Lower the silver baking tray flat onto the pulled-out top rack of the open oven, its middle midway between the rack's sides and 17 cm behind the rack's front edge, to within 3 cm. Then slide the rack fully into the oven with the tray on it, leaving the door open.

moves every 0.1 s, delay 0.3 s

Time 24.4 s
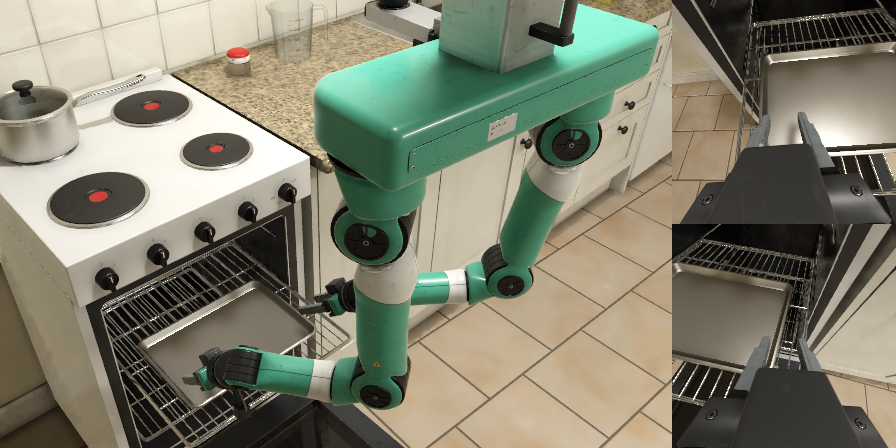C536 R486760521439561550563500577040e583707487 L432762473450567555574500567040e520707424

L563503487499500499500
L555507489499501499500
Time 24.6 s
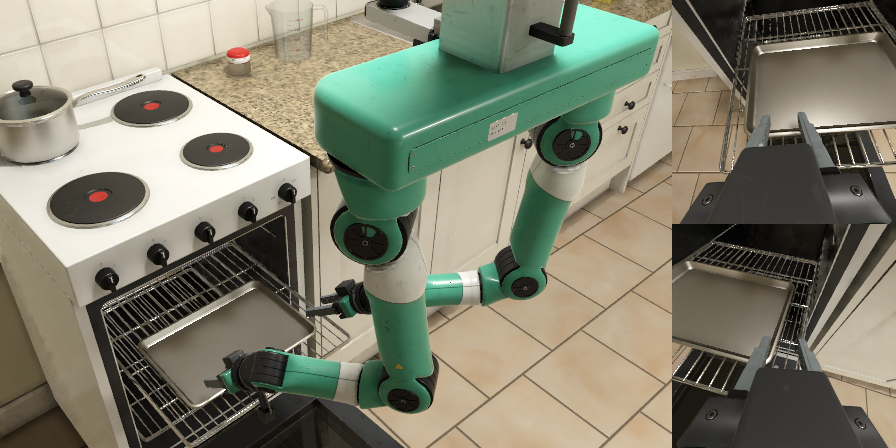C536 R489759519436560548560500580040e588707487 L444762471450568554574501567034e531705421

L545514492498501499500
L532525498497500497500
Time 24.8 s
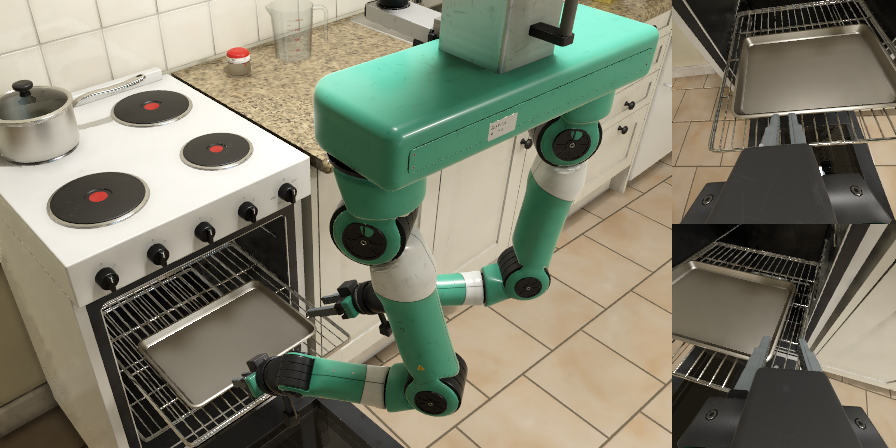C536 R490759519435559548559500581040e589708487 L455762469450568554574501567005e541702417

L521533504496500496500
L508533510497500497500
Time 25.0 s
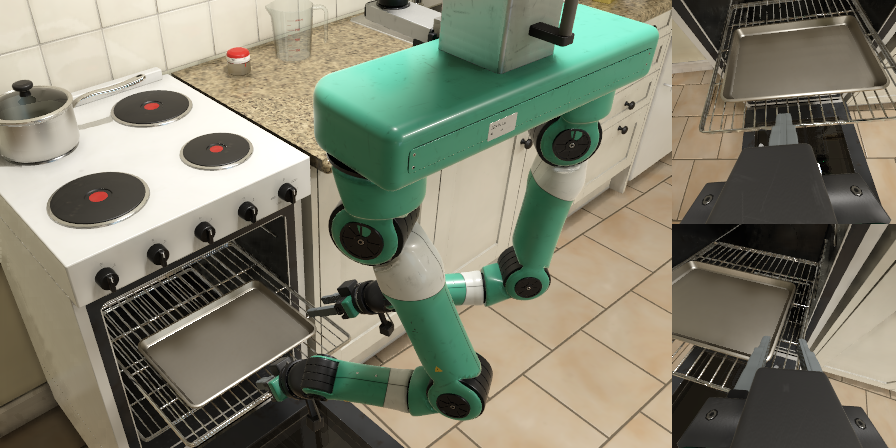C536 R490759519435559548559500581040e589708487 L465763467451569553574501567000e548698412

L500529513497500497500
L493520516498500498500
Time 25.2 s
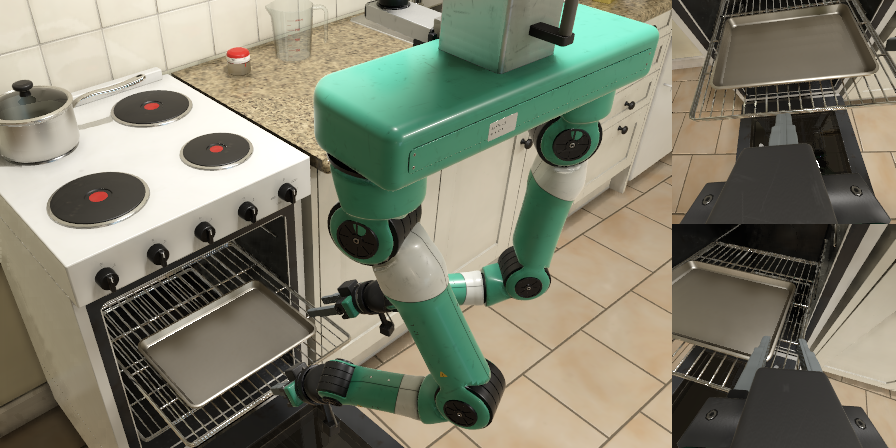C536 R490759519435559548559500581040e589708487 L471766466452571552574501567000e548696405

L489511518
L485504519
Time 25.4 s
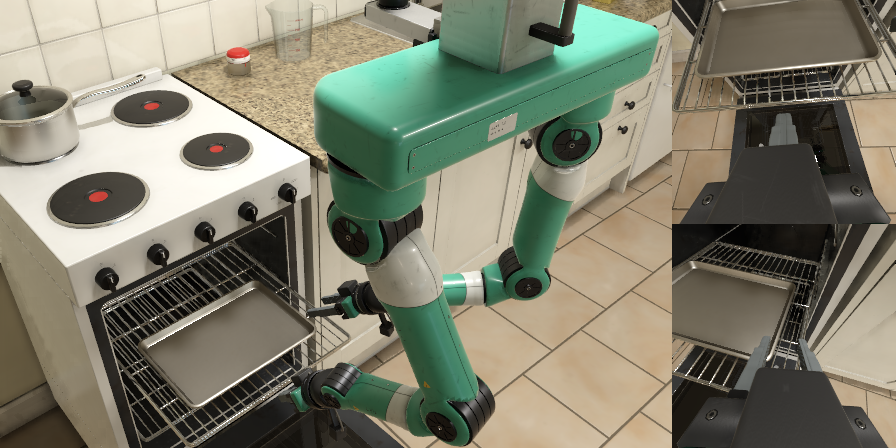C536 R490759519435559547559500581040e589708487 L474772467453573551574501567000e542697400

L481501520
L476501526
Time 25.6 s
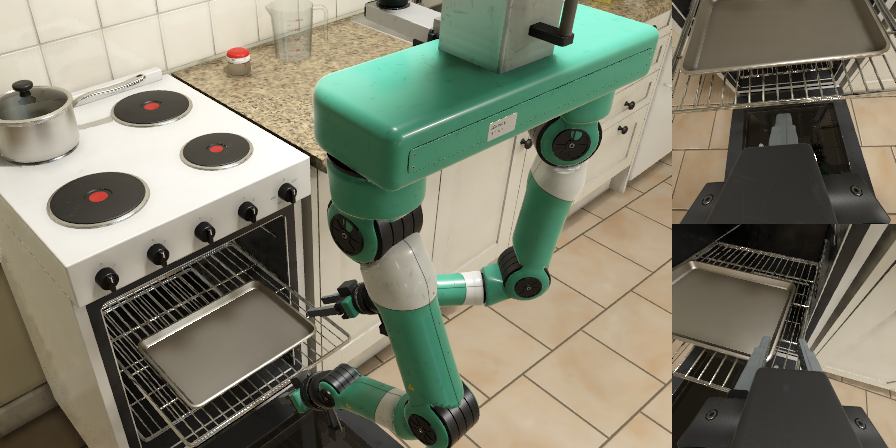C536 R490759519435559548559500581040e589708487 L473777469454574550574501567000e537699401

L469501533501500501500
L463500540
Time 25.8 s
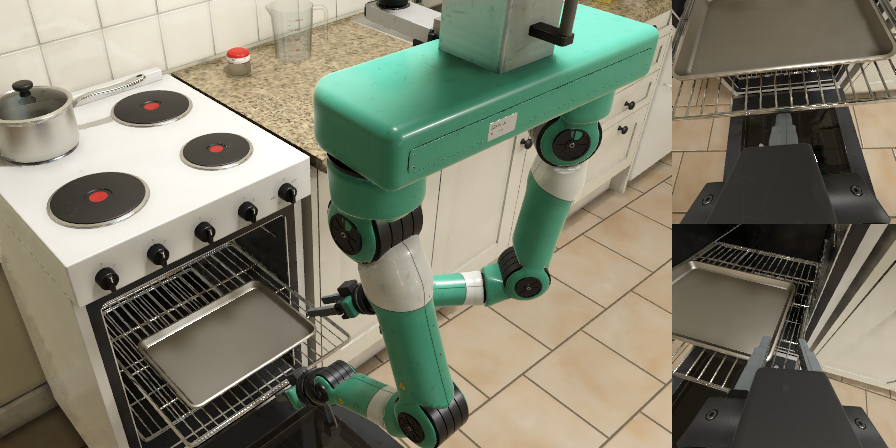C536 R490759519435559548559500581040e589708487 L471778472455574549574501567000e534701403

L458499544502500502500
L456498549
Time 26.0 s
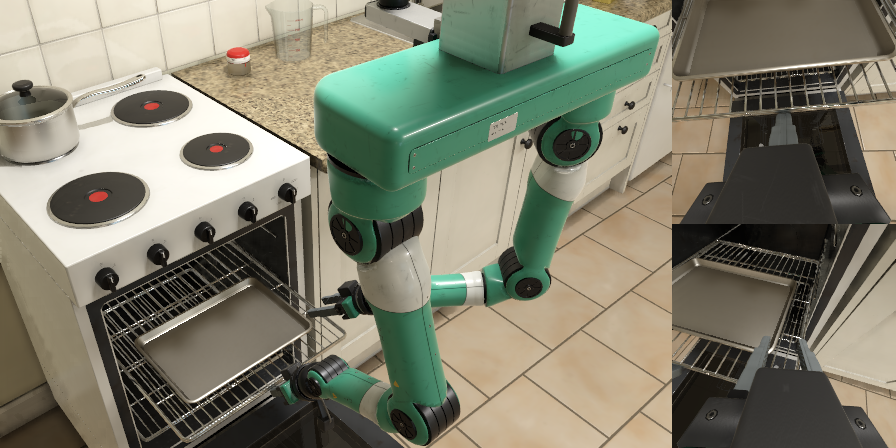C536 R490759518435559548559500581040e589708487 L467778476455574549574501567000e531703406

L455497551502500502500
L456496550502500502500
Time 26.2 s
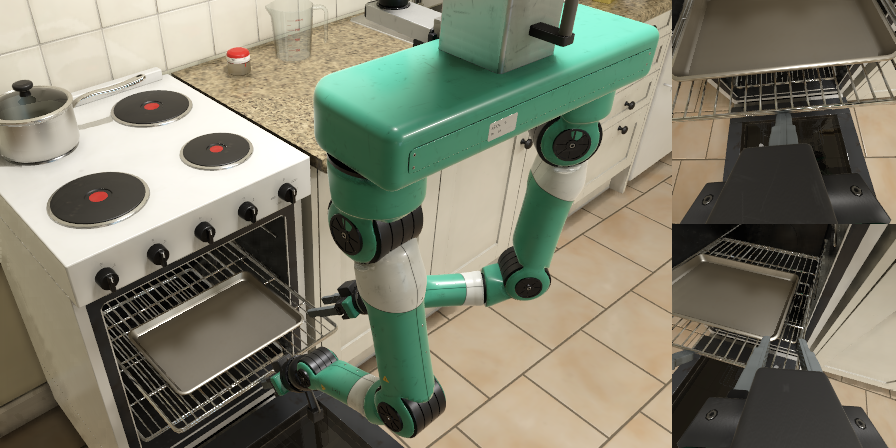C536 R490759519435559548559500581040e589708487 L462778482454574550574501567000e526705411

L458496549503500502500
L458496548
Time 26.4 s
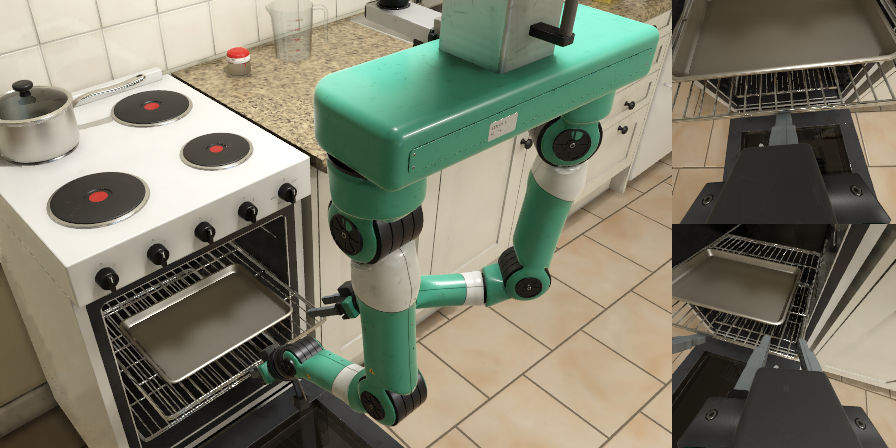C536 R490759519435559548559500581040e589708487 L453779492454573550574501567000e516707423

L459496546502500502500
L463497541502500502500
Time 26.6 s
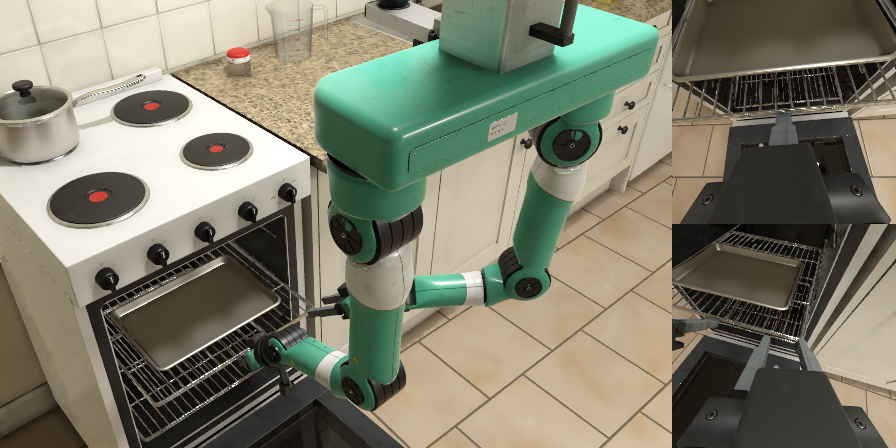C536 R490759518435559548559500581040e589708487 L447778499453573551574501567000e513708427

L469498534502500502500
L477498525
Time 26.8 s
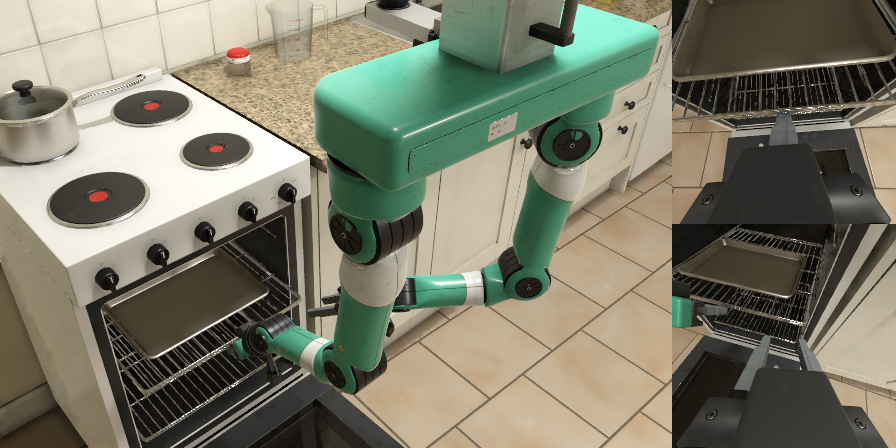C536 R490759518435559548559500581040e589708487 L438778509453572552574501567000e502706439

L484499518
L488499514
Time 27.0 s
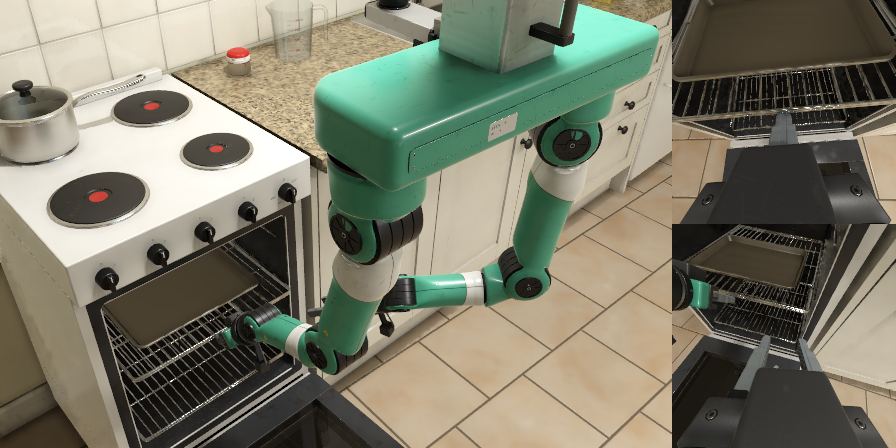C536 R490759519435559548559500581040e589708487 L433778514452571552574501567000e499704442

L490500512
L491498510
